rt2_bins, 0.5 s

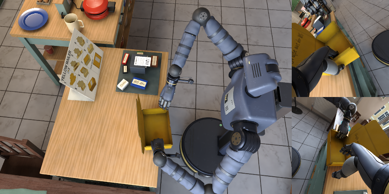R 436 -32 1019, 1 2 -100, 26 97 2, 79, tips 15 0 125, 21 94 126, 4 94 126, -13 95 122, -28 96 107. L 461 227 894, 0 0 -100, -17 98 0, 4, tips 16 -40 123, 22 -58 125, 4 -59 124, -13 -59 121, -28 -58 109. Base. Camera 472 551 2304, 8 -42 -90, -99 -13 -3

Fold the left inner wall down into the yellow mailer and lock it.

0 125 122 130 127 129 123 44 128 128 128 128 128 128 128 128 128 128 128 128 128 128 128 172 124 128 129 129 112 254 128 128 128 128 129 128 128 128 128 128 128 128 128 128 128 128 128 128
